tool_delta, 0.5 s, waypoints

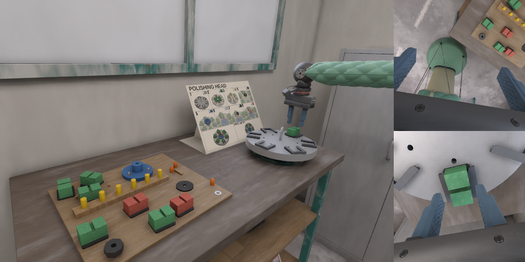R 438 273 930, 0 100 0, -63 0 78, 44. L -282 -130 251, 0 100 0, 46 0 89, 110. Camera 401, 1 33 94, 100 -4 0

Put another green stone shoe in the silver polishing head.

R614489481500500500505 L500499500500500500500
